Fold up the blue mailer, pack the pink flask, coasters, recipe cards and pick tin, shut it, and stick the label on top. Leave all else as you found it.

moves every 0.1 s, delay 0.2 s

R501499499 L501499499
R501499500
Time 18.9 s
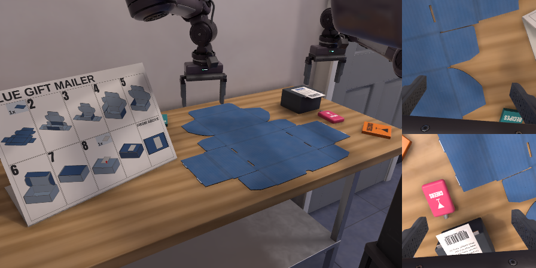C528 R614588520500600500402500479110e637546435 L508593481500600500402500479110e482509414

R499496504502498500500
R496491511505496500500
R493485518509494501500
R490480525512491501500
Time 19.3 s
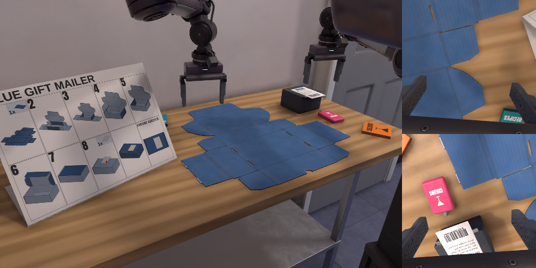C528 R613586523500600503403501476110e638545437 L508593481501600499402500479110e482509414

R487474531515488500500
R483467537518485499500
R480460540520482498500e511488522
R476455541522479498500
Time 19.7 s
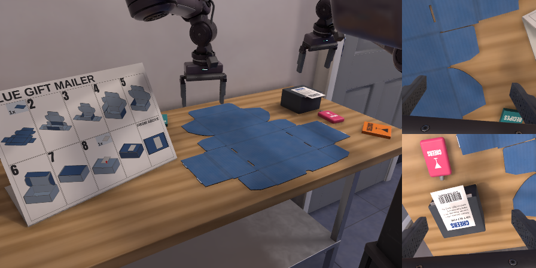C528 R606575536498597525409508460110e641542443 L508593481501600500402500479110e482509414

R472450540524477497500
R469445538526475495500
R468442535528473492500e517476526
R467441530529471490500
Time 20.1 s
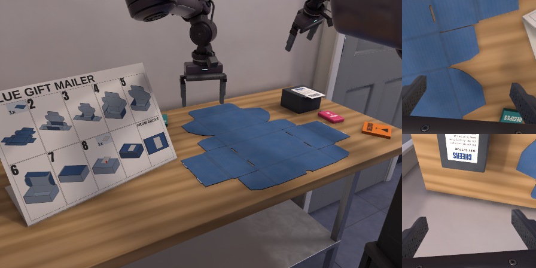C528 R594554555489583555428532438110e647535454 L508593481501600500402500479110e482509414

R465442524529470488500
R467446519529469486500
R470452513528469484500e522465523
R474459507528469482500e524462521
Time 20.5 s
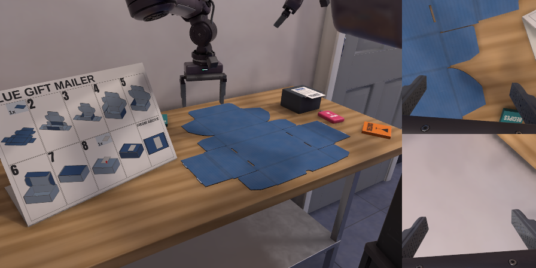C528 R578529566472557577467570436110e655523464 L507593481501600499402500479110e482509414

R481467503527469480500e524462517
R488475499525469479500e524462513
R494485496522470479500e522463510
R494501491516471482500e517466507
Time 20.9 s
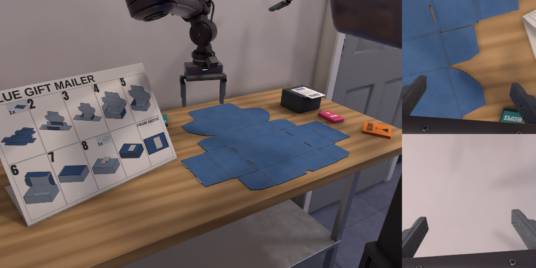C528 R568515568449538577516593466110e667507471 L508593481501600499402500479110e482509414

R492516485509473486500e510469506
R495524482504475488500e505472505
R504526482500476489500e503472504
R515525483498478490500e503474503
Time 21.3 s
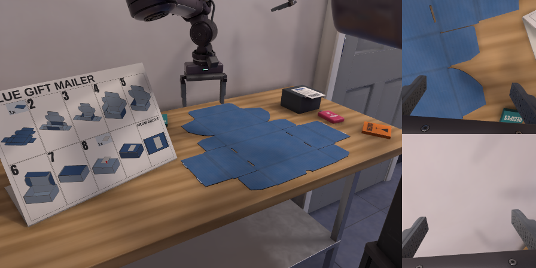C528 R565520563429540558546589495110e673493474 L508593481500600499402500479110e482509414

R524523484497480491500e503476502
R531520485496482491500e502477502
R536516487495484492500e501479500
R538512488494486492500e500480501
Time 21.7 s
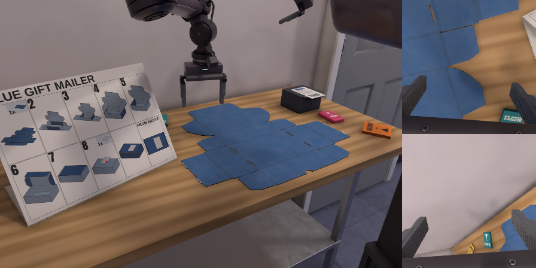C528 R574531557422553533558581508110e677482474 L508593481501600499402500479110e482509414

R539508488494488493500e499483499
R539504489494490495500e501484499
R538502490494492496500e500485499
R536500490495493496500e499487499
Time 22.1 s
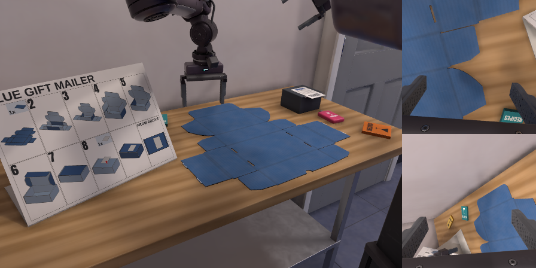C528 R591535553423562514564576512110e680474472 L508593481501600500402500479110e482509414

R532498491495494497500e499490500
R527497492495496497500
R522497493496497498500
R517496494498498499500
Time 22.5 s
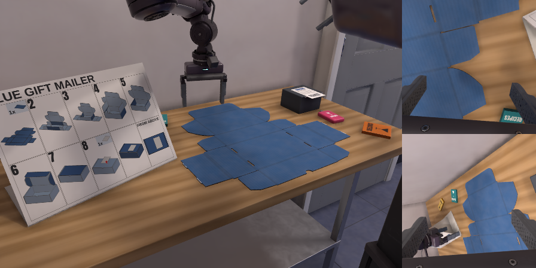C528 R606535549426567502567574512110e682468471 L508593481500600499402500479110e482509414

R511497495498498499500
R505498496
hold
hold
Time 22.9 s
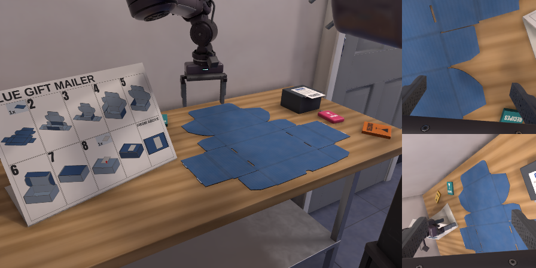C528 R611534548426568498567573512110e682467470 L508593481500600499402500479110e482509414

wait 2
R501499498
R501499497
hold
R500498497
hold
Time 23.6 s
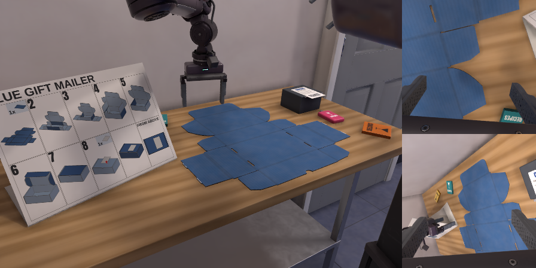C528 R611534548427568498567573512110e683467470 L508593481500600499402500479110e482509414

R500499498
R501502499500503499460 L500497501500503501460
R505509500499514496460 L498490511500515504460e505486518
R511518501497526493460 L497481523501528507460e507473528
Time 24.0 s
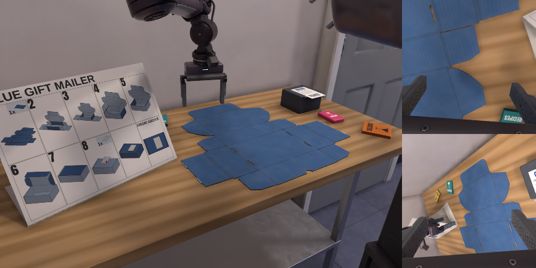C528 R611534548427568499567573511110e683467470 L508593481500600499402500480110e482509414

R517525502495538490500e520503489 L496470534503540510500e509460534
R520529502494545488460 L495465540503547512460e511452532
R519528501492545488460 L493463542505548512460e511455525
R518529500490544490460 L492465543507548510460e507466513
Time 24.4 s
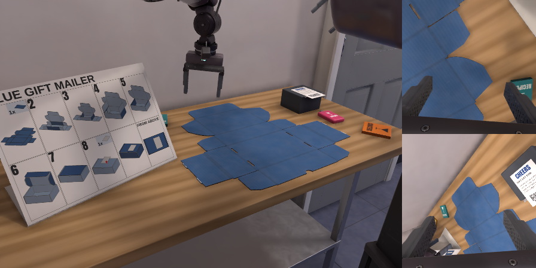C528 R616543549441577525573564474074e693468465 L506584493489599504405488528080e485492426

R517529499489545492460 L492466544508548509460
R517529497489544493462 L493467542509546507460
R513523496490536495500 L496473533509538505470
R509516496493526497500 L499481523507527503500
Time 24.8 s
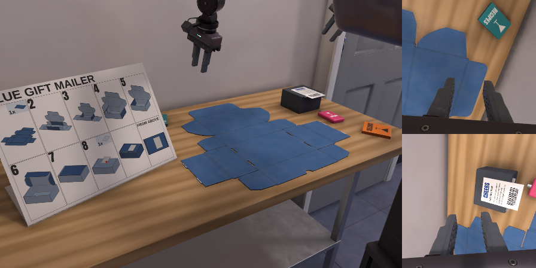C528 R624556550476589540545546423017e687470469 L504568513485596525450471581023e485480429

R506507497497513499500 L501490510503514502500
R503502497499504500500
R502499499 L502498499501501500500
hold
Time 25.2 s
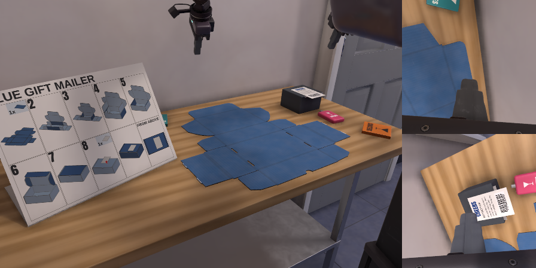C528 R628562549492593537519538409000e682472471 L502562522491593536481463591000e484478427

L500500498
hold
hold
L500499498
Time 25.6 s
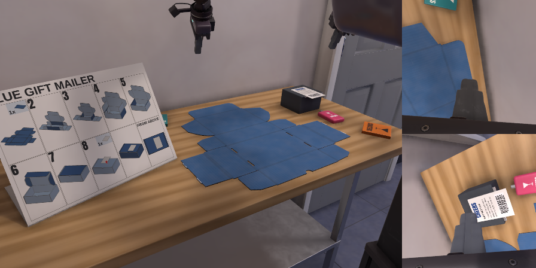C528 R628562549492593537519538409000e682472471 L503562522492593537481462591000e484478427

R500499499 L501499497
hold
hold
L500499498
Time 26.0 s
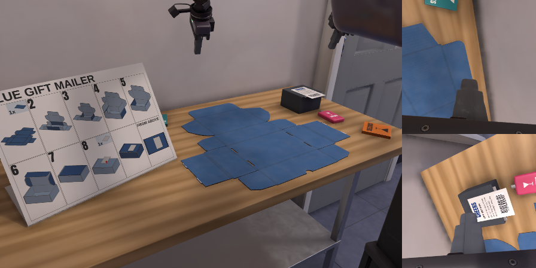C528 R628562549492593537519538409000e682472471 L503562521492593537481462591000e484478427

B496498504
B487493513
R501498497500500500500 B475486526
B463479538
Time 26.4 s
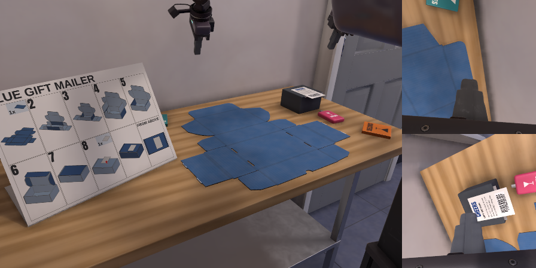C528 R626563549492593536521537410000e682472471 L502562519491593536479463590000e484478423

B455473546
B450470551
B449470552
B452472550
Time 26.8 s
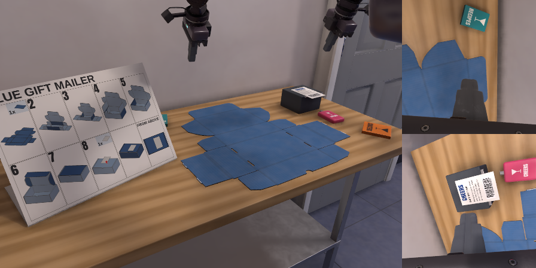C528 R618562533487593536533538413000e684472465 L499561486486592535467462587000e493478390

B459476544
B468481535
B479488523
B491495510
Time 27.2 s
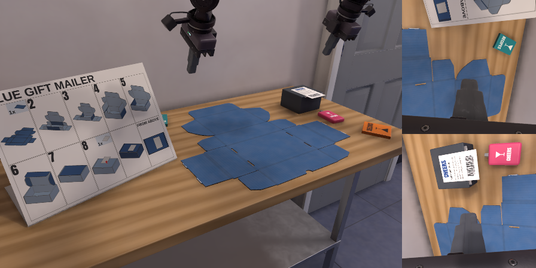C528 R612562519482593533544538418000e684473460 L500561457481593533456462581000e508479362

hold
hold
hold
hold
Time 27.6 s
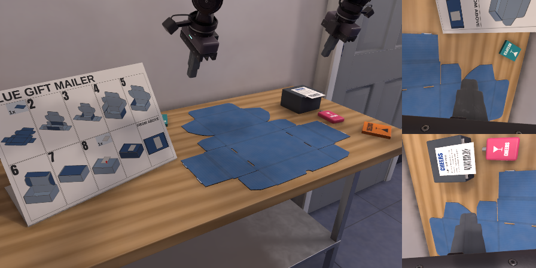C528 R610563518482593533545537419000e684473460 L499562454481593532455463581000e510479358

hold
hold
hold
hold
